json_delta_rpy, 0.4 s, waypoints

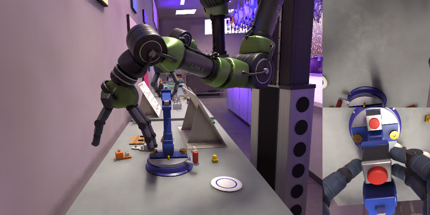R 381 -72 292, 2 15 -99, -96 27 2, 31, tips 0 -24 145, 12 24 147, -12 24 147. L 601 320 233, 0 0 -100, 86 -50 0, 126, tips 0 75 145, 12 -74 147, -12 -74 147. Base. Camera 643 881 415, -24 -95 -18, -97 25 -4

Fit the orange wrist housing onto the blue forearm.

{"right": {"position": {"x": -0.4, "y": -0.8, "z": 0.0}, "grip": 0.38, "thumb": {"thumb_x": 0.0, "thumb_y": -8.1, "thumb_z": 0.0}, "index": {"index_x": 0.0, "index_y": 8.0, "index_z": 0.0}, "middle": {"middle_x": 0.0, "middle_y": 8.0, "middle_z": 0.0}}, "left": {"position": {"x": -0.2, "y": -0.4, "z": 0.2}}, "base": {"forward": 0.0, "left": -0.1, "turn_left": 0.0}}
